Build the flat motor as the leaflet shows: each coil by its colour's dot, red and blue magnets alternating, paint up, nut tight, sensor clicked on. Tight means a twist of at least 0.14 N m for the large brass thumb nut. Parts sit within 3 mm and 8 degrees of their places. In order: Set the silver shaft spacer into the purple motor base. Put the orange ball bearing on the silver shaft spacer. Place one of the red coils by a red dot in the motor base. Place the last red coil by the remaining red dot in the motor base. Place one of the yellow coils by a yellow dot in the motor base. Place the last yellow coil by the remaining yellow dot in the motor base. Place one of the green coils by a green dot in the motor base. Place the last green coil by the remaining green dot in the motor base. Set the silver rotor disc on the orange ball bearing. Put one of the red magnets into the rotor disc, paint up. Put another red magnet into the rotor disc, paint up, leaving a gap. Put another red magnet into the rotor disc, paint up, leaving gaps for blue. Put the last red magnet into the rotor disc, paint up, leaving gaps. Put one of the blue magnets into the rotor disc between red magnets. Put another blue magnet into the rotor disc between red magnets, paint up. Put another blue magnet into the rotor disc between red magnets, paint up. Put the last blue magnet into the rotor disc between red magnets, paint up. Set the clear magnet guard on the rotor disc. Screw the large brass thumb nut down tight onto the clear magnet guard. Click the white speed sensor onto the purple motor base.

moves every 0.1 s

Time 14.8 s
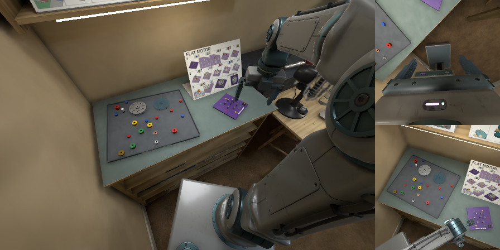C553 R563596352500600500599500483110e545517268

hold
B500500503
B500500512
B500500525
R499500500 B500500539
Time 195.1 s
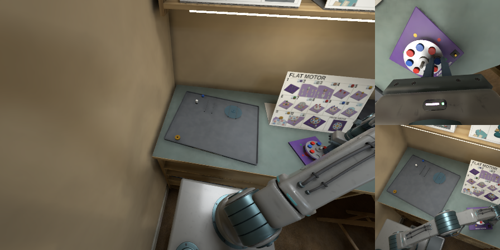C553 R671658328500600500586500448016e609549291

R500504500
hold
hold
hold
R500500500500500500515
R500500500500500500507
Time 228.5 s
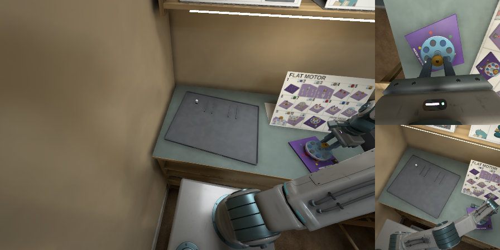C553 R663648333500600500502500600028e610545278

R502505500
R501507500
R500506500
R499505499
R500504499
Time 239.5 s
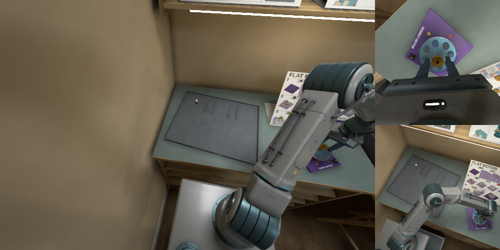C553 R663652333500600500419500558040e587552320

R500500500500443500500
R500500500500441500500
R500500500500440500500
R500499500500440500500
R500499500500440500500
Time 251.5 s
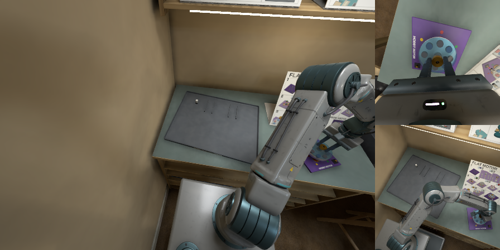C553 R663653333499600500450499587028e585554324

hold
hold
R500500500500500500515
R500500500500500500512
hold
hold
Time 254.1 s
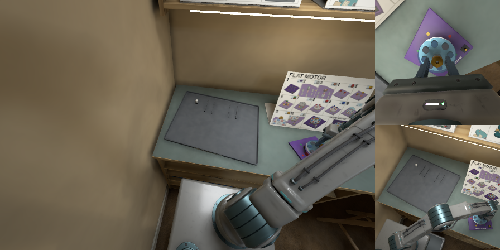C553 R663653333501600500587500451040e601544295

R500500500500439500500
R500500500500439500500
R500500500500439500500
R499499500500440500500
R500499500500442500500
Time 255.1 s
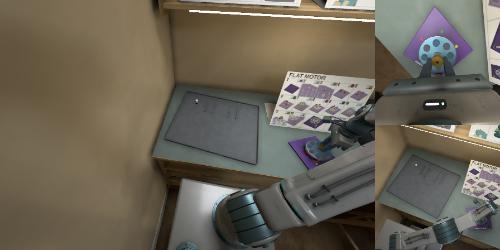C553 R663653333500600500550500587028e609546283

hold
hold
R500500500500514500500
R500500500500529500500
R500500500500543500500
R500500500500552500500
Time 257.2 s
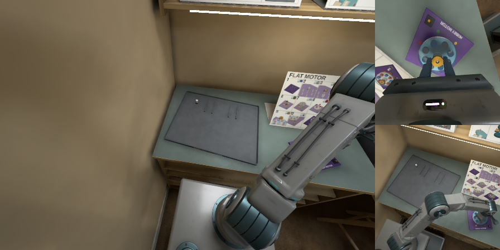C553 R663653333500600500436500423028e593547309

R501500499499556500500
R501500499499548500500
R501500499500539500500
R501500499500533500500
R501500499499532500500
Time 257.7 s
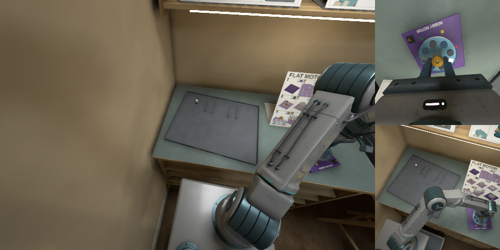C553 R663653333500600500400500503028e589549316

R500500499499532500500
R500500498500533500500
R500500498500533500500
R500499498499533500500
R500499498499533500500
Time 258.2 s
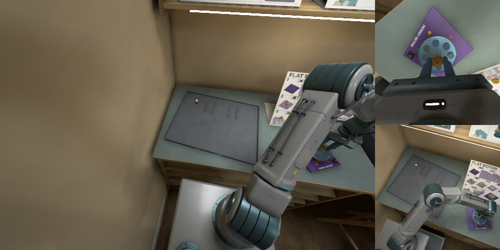C553 R663653333500600500418500557028e587552321

R500499499500532500500
R500500500500529500500
R501500499500523500500
R501500500500513500500
hold
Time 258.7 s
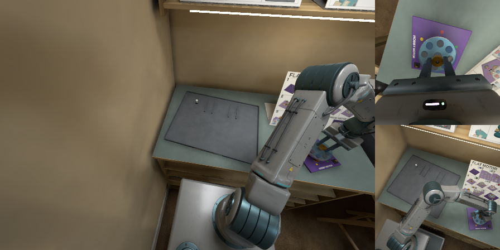C553 R663653333500600500449499586028e585555324

R500500499
hold
R500500499499501500500
R500500499499508500500
R500500499500514500500
R500500500500512500500
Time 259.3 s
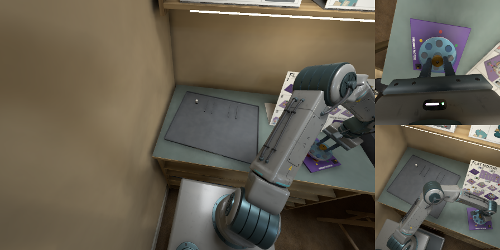C553 R663653333499600500458500591028e585555325

hold
hold
R501500500500502500514
hold
R500500500
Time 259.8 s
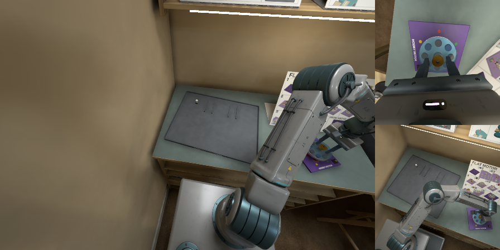C553 R664653333499600500462500593042e585556325

hold
hold
hold
R500491500500499500490
R500483501
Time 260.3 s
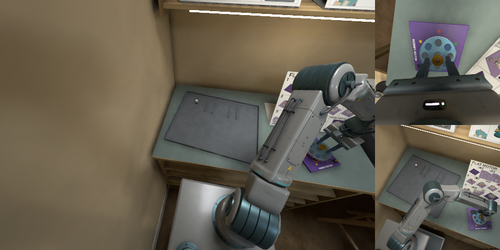C553 R663652333499600500462500593040e584555325

R497480502500495499500
R491484505500491500500
R475489515500486500500
R459493525500482500500
R446496534500479500500
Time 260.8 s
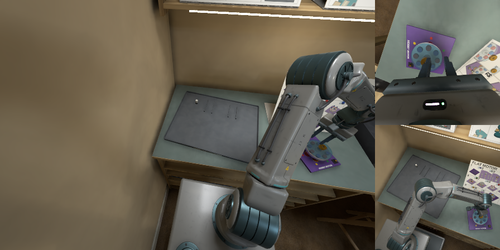C553 R651644340500600500442500582032e576548323

R442498535500478500500
R442500535500474500500
R443501533499470500500
R445500533499467500500
R446500534500465501500
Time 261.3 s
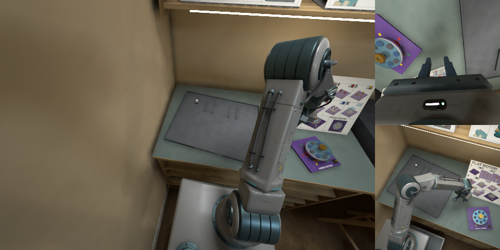C553 R622644358500600500409501542032e557540322

R447500534500464501500
R448500534500464501500
R448500534500465500500
R448500533500465500500
R448499532500465500500
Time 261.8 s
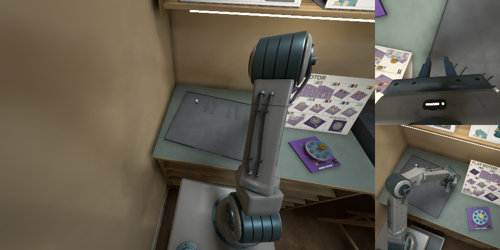C553 R594644375500600499402500479032e547537320

R449499532500464501500
R449499533500464501500
R448500534500465500500
R445500534500466500500
R444501534500467501500
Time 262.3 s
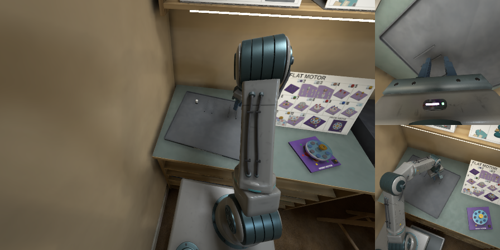C553 R570644390501600499429500430032e539539322

R444500535501469501500
R444499534501472500500
R442500534500476500500
R441502534500480500500
R442506535500485500500
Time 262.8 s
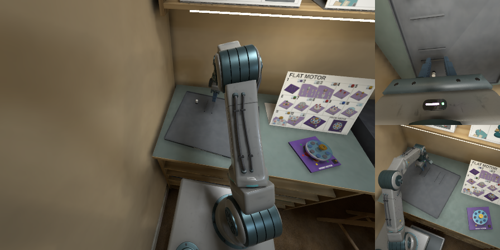C553 R540644408501600499469500405032e530548329

R445509534500488501500
R451516530500493501500
R461522525
R473525516501500500500
R484523510
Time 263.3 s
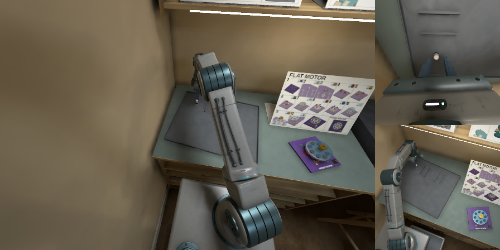C553 R516654422501600499481499402032e521564339

R494517504
R498511502
R500507500
R500504500
hold
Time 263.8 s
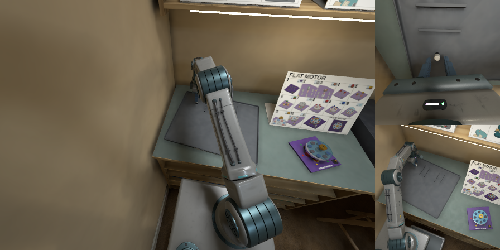C553 R515659423500600500480500402032e520568341

hold
hold
R501505500
R501510501
R500513501
R500512501
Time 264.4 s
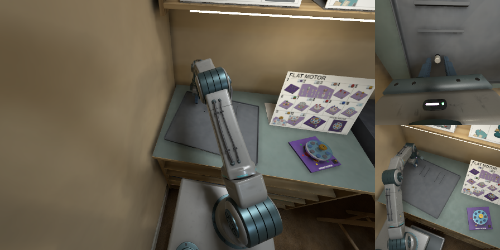C553 R515662423500600500480500402032e520570342

R500510500
R501506500
R500502500
hold
R500500500500500500476
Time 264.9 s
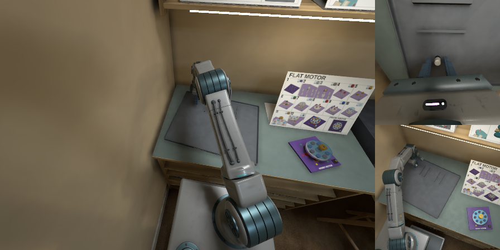C553 R515665423500600500480500402032e520571343

hold
hold
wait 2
R500499499500500500494
hold
R500500500
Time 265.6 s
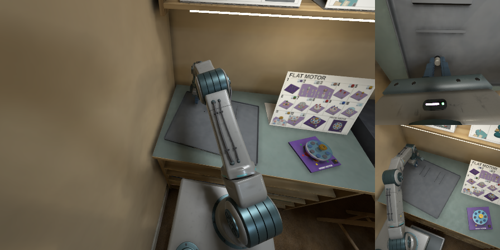C553 R515665423500600500480500402014e520571343

hold
hold
hold
R500492500
R500483500
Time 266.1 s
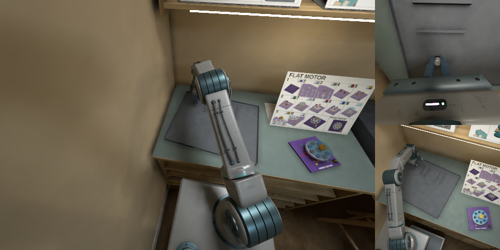C553 R515664423500600500480500402014e520571343

R502474498
R505471496
R509473495
R511480493
R508490495
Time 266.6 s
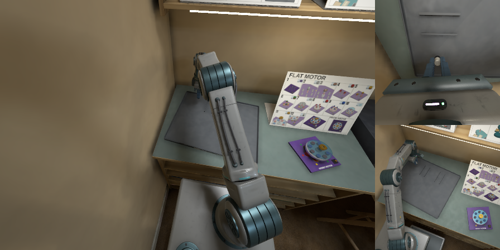C553 R518652421500600500480500402014e522563339

R503496498
hold
hold
R509498494
R520496487
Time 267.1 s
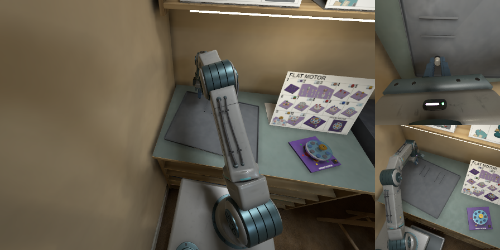C553 R520650420501600500480500402014e522561338

R536492478
R547491470
R554490465
R556491463
R558491464
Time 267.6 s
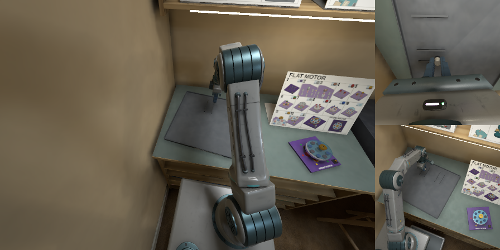C553 R544646405500600500480500402014e532546328

R558492465
R558494465
R558497465
R556499465
R555500465
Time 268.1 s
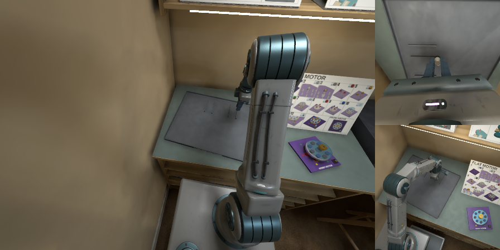C553 R573644387500600500480500402014e546537319

R555501465
R556501465
R557500465
R557499465
R556500466
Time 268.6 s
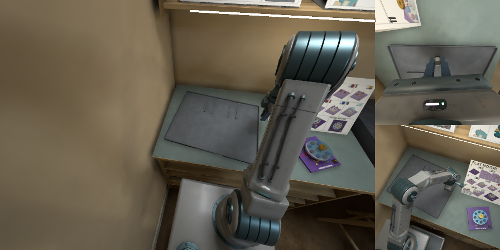C553 R603644369500600500480500402014e559534313

R556501466
R556500466
R557498465
R557497465
R557498466
